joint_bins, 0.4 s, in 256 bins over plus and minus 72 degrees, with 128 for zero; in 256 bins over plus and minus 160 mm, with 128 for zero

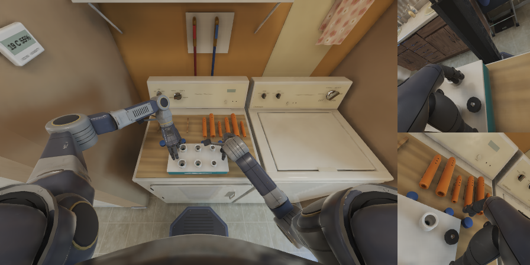R joints 65 18 -97 112 -9 -84 48, 433 -133 1018, 1 0 -100, 98 -21 1, 96, tips 15 -12 123, 24 103 125, 6 105 125, -10 40 66, -22 39 59. L joints 28 72 -101 62 110 -92 -123, 434 140 1015, 0 0 -100, 92 40 0, 96, tips 15 13 123, 24 -105 124, 6 -106 126, -10 -40 66, -21 -39 59. Torso joints 775. Base. Head 0 55. Camera 106 0 1626, 57 0 -82, 0 -100 0

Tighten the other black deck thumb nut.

132 131 125 129 134 132 123 206 128 141 129 128 118 129 128 120 128 128 128 128 128 128 128 131 128 128 131 129 131 134 204 128 115 129 128 140 129 128 137 128 128 128 128 128 128 128 128 128 128 128 128 128
